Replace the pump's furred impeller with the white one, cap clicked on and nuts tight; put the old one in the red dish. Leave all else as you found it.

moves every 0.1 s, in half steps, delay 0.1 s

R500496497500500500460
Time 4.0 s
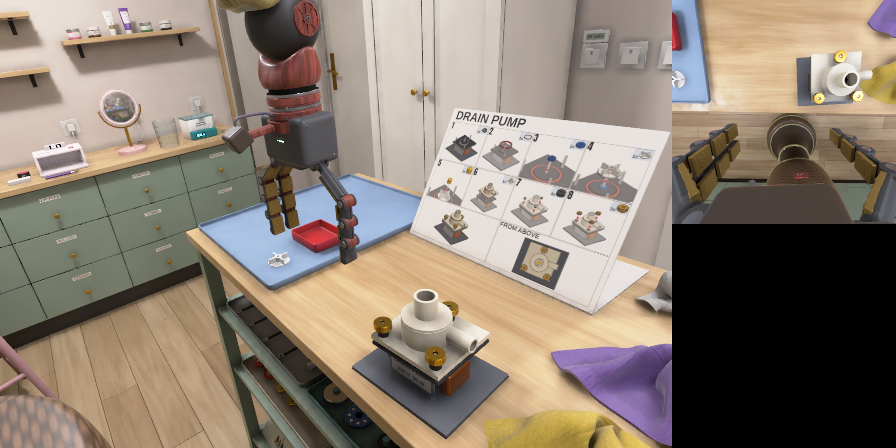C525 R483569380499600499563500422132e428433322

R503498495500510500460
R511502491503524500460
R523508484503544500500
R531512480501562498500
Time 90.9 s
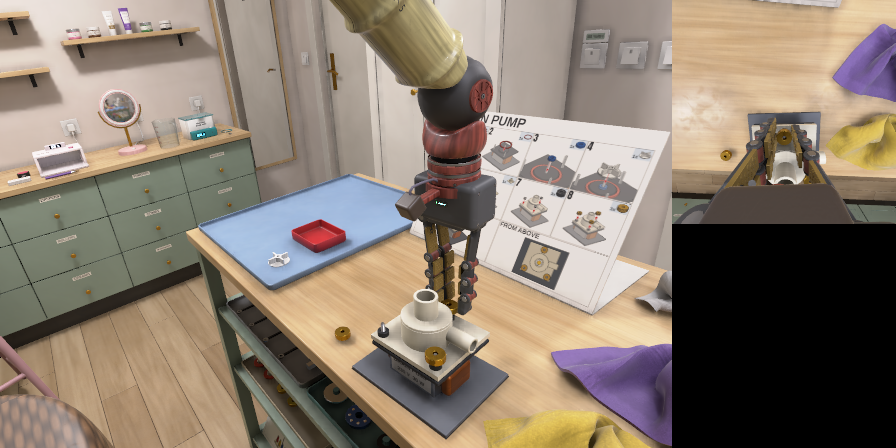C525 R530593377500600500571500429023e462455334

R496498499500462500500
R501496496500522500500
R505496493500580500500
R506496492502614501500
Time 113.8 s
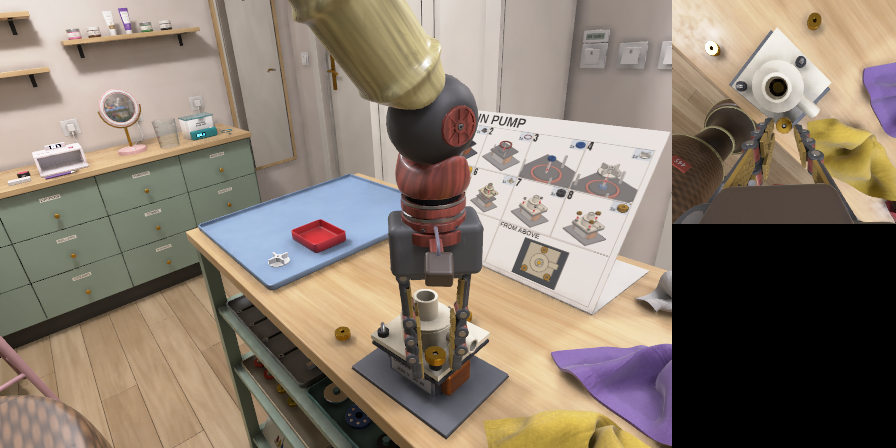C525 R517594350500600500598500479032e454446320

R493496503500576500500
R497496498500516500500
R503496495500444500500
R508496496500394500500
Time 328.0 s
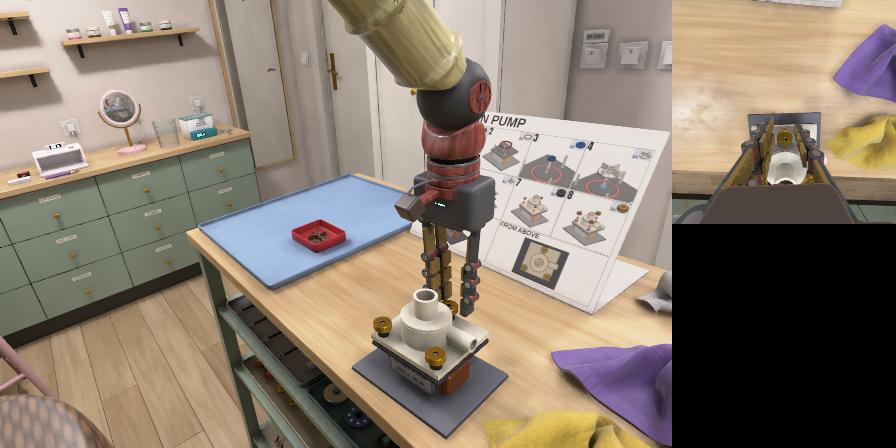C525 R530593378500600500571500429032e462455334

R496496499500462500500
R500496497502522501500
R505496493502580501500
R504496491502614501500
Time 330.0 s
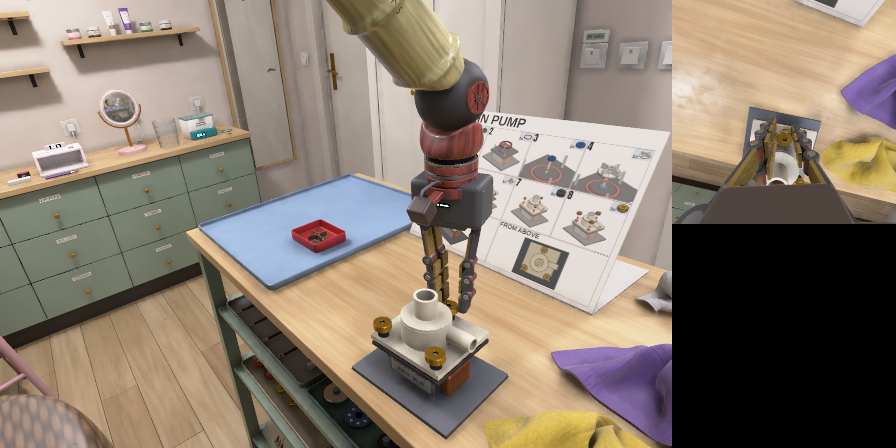C525 R529593378500600500576500435023e462455334

R504496488502618501500
R501496488500604503500
R498496489502586501515
R496496492500564500509
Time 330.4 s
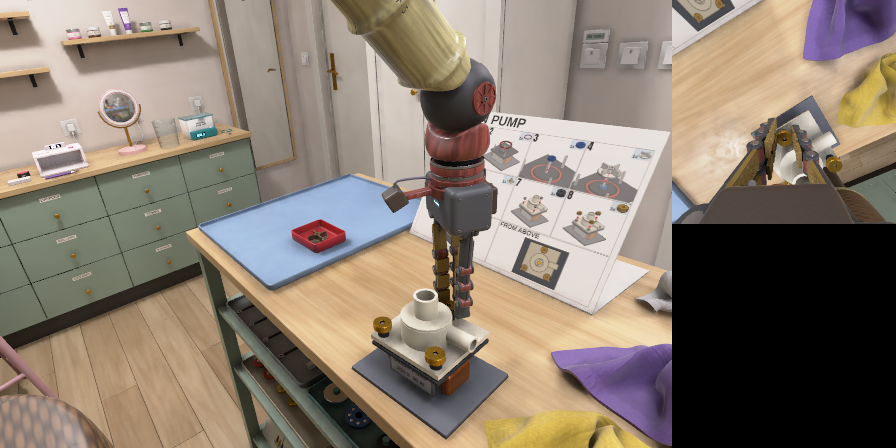C525 R531593376500600500510500400023e462455333

R496496495500538500500
R496496499499478502500
R498496506500420500500
R498496510500386500500
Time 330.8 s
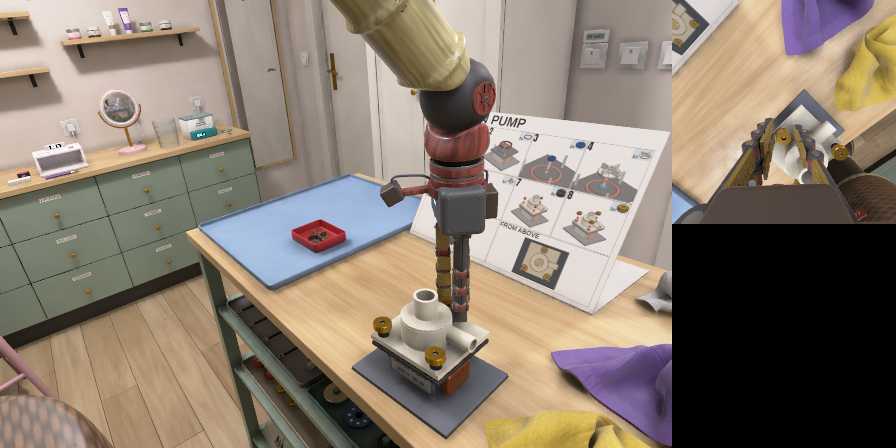C525 R530593376500600500502500400032e462455333

R496498509498382499500
R494498505498396499500
R493498503500414500486
R494496501500436500500
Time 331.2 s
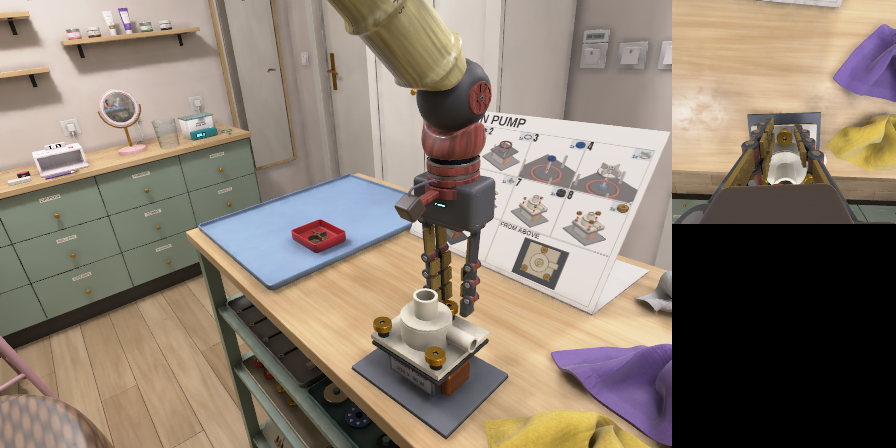C525 R529593378500600500571500429032e462455334

R497496500500462500500
R500496497500522500500
R505496493500580500500
R505496489502614501500
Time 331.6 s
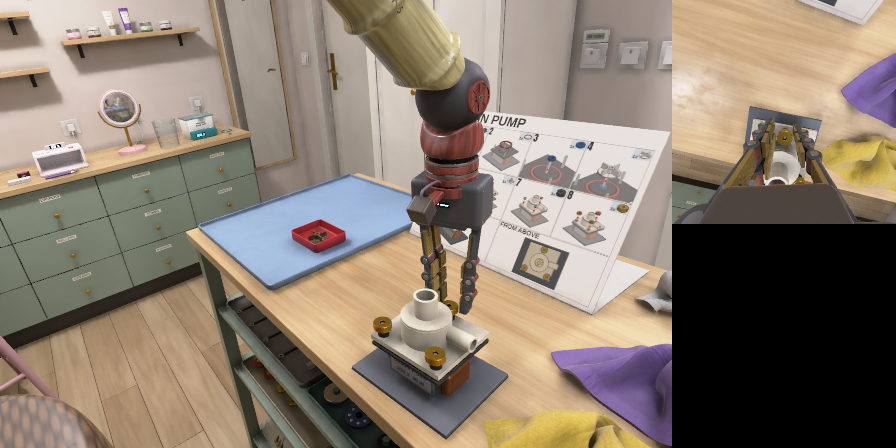C525 R529593378500600500576500435026e462455334

R504496488502618501500
R502496490502604501500
R500496490500586500509
R499496492500564500500
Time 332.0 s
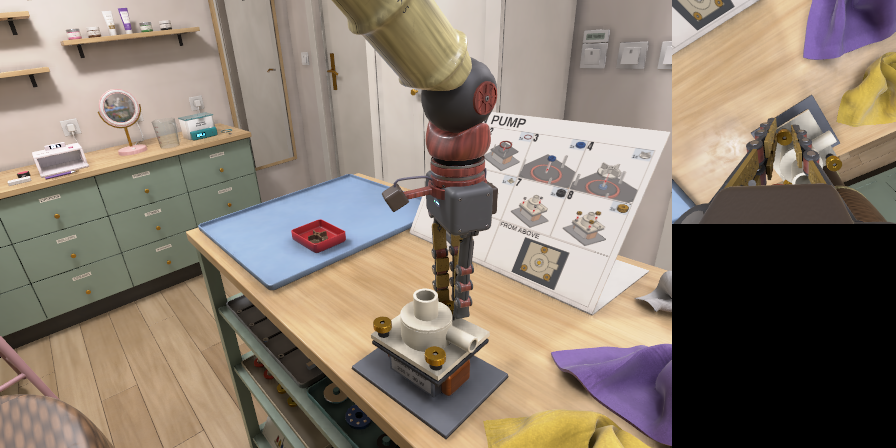C525 R530593376500600500510500400023e462455333

R499496494500546500500
R498496496500526500500
hold
hold
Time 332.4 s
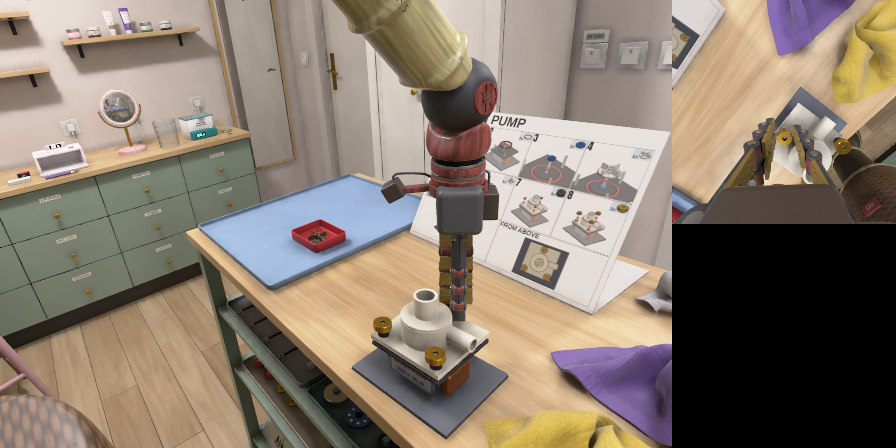C525 R530593375500600500481500402032e462455333

R498498499
hold
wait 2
R499496502500452500500
R498496506500406500500
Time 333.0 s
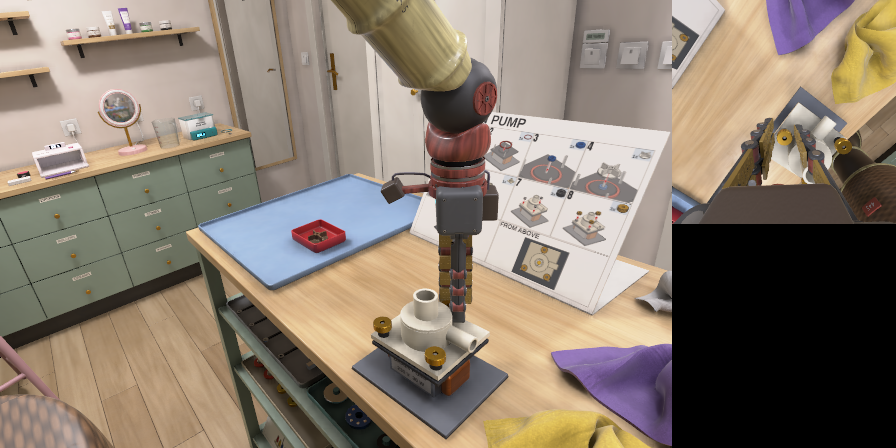C525 R530593375500600500483500401032e462455333

R496498509500380497500
R494498508500382497500
R494496505498396499500
R495496504500414500486
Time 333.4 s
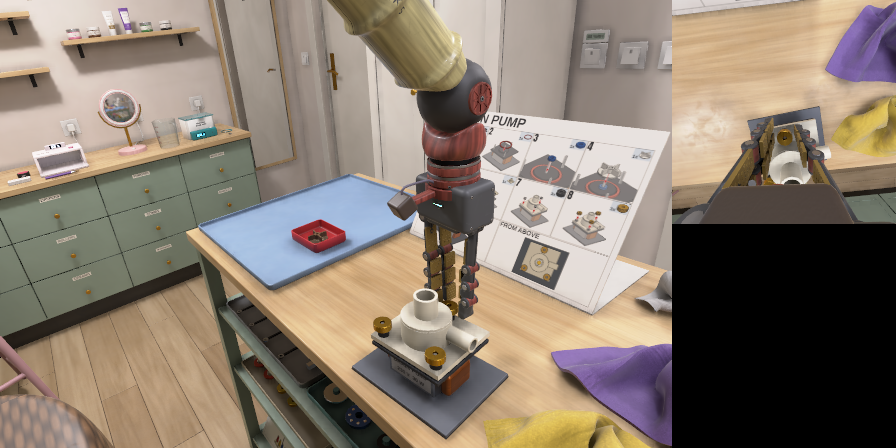C525 R530593377500600500559500419032e462455334

R496496502500436500500
R496498499500462500500
R501496496500522500500
R503498492500582500500
